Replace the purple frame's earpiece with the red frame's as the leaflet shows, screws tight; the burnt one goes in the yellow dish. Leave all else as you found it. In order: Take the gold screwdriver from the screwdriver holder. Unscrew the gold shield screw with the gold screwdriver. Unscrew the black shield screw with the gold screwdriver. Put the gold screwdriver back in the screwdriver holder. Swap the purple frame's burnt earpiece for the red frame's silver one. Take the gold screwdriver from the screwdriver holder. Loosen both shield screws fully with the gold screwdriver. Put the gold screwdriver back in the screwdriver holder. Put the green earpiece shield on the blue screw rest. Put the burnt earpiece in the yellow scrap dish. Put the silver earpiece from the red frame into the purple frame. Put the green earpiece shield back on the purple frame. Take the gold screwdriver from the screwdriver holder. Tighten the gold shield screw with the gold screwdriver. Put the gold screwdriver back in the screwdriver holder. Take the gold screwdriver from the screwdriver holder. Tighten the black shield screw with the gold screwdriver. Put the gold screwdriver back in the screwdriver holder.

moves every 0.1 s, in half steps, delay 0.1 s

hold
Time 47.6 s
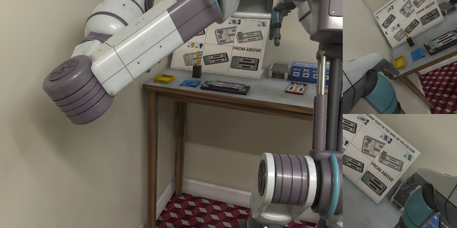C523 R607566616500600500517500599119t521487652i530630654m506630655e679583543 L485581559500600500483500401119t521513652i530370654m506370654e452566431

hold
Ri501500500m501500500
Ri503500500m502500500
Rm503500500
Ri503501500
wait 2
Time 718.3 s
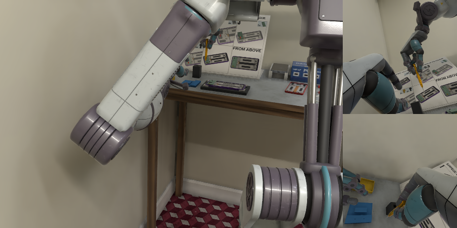C523 R539575625494600503432494573000t522547652i525570654m509556579e667499566 L517593606545536582504591458013t522465654i523418655m509446592e461597444

R484500530
R485500529502500501500
R486502527
R486504527
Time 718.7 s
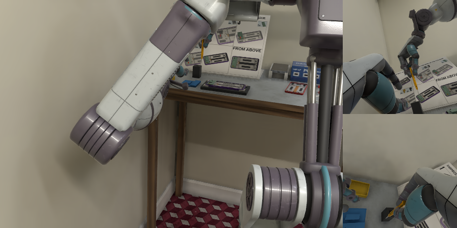C523 R536575632494600503432494573000t522547652i525570654m509556579e662500567 L517593606545536582504591458013t522465654i523418655m509446592e461597444

R489504526
R491506523
R492506521
R495506518
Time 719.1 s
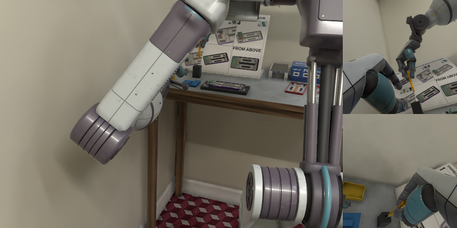C523 R533577637494600503432494573000t522547652i525570654m509556579e658502568 L517593606545536582504591458013t522465654i523418655m509446592e461597444

R496502512
R499500504
hold
hold
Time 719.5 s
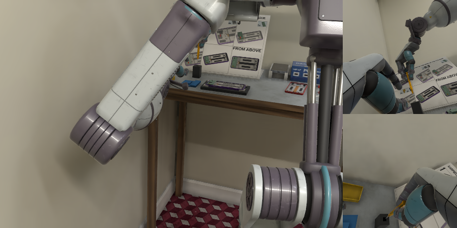C523 R533577639494600503432494573000t522547652i525570654m509556579e656503568 L517593606545536582504591458013t522465654i523418655m509446592e461597444

R498506499
R498510499
R498516499
R500520500t504517494
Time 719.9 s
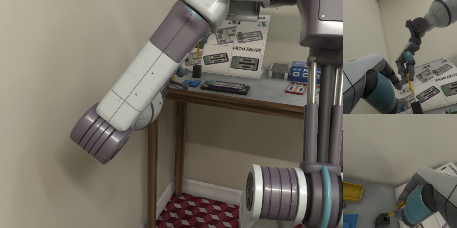C523 R533578639494600503432493573000t522547652i525570654m509556579e655504568 L517594606545536582504591458013t522465654i523418655m509446592e461597444

R500524500
R500526500
R500522500
R500516500
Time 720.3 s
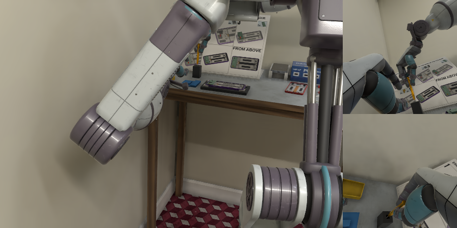C523 R533584639494600503432493573000t523547652i525570654m509556579e655506568 L517593606545536582504591458013t522465654i523418655m509446592e461597444

R500508500
hold
hold
R500502500
R500504500
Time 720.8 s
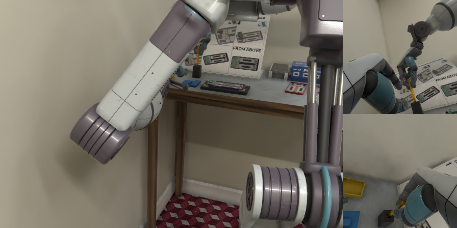C523 R533585639494600503432493573000t523547652i525570654m509556579e655508568 L517593606545536582504591458013t522465654i523418655m509446592e461597444

R500506500
R500506500
R500506500
R500506500
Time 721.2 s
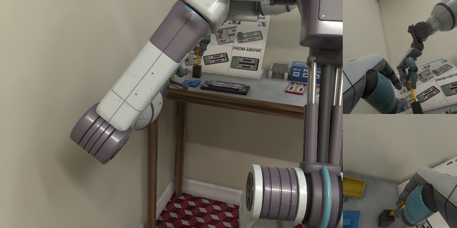C523 R533586639494600503432493573000t523547652i525570654m509556579e655508568 L517593606545536582504591458013t522465654i523418655m509446592e461597444

hold
hold
hold
R499504502
R499508502
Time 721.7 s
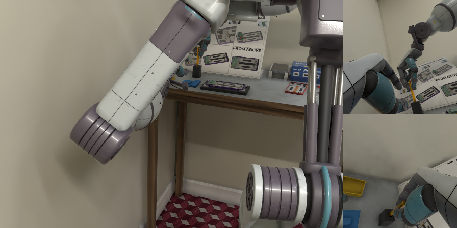C523 R533587639494600503432493573000t523547652i525570654m509556579e655509568 L517593606545536582504591458013t522465654i523418655m509446592e461597444

R500510500
R500510500
hold
R500502500
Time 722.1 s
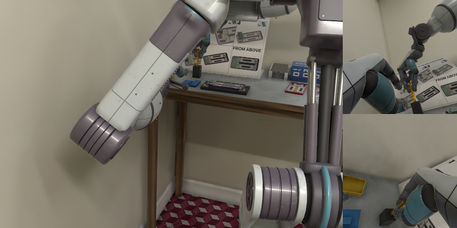C523 R533589639494600503432493573000t523547652i525570654m509556579e654510568 L517594606545536582504591458013t522465654i523418655m509446592e461597444

hold
R500502500
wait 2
Rt503516495i502485495
Rt502509498i500495499
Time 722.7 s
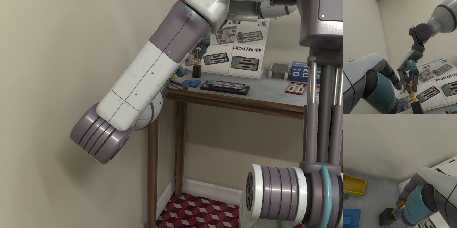C523 R533589639494600503432493573000t523547652i525570654m509556579e654510568 L517593606545536582504591458013t522465654i523418655m509446592e461597444

Rt500489503i498516503m500500502
Rt499464504i497543502m500500505
Rt496447500i497553498m500497509
Rt499456498i499538496m500499510
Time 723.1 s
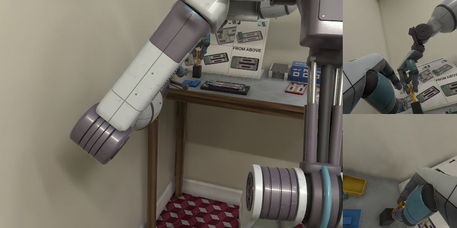C523 R533589639494600503432493573017t523535656i523589658m509556581e654510568 L517593606545536582504591458013t522465654i523418655m509446592e461597444

Rt500474496i500519496m500500509
Rt501486497
hold
hold
